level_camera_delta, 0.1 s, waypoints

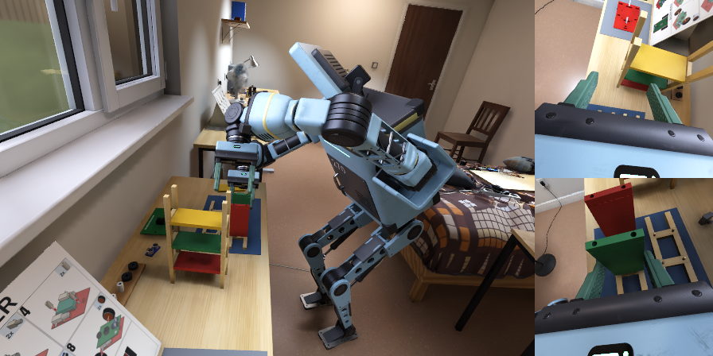R -43 501 794, 1 63 -78, -100 0 -1, 59. L -56 340 621, 1 71 -71, -100 0 -1, 76. Base. Camera 581, 4 44 90, 100 -10 0

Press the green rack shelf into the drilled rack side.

R500504500503500499490 L499500500501499501500 B500500500
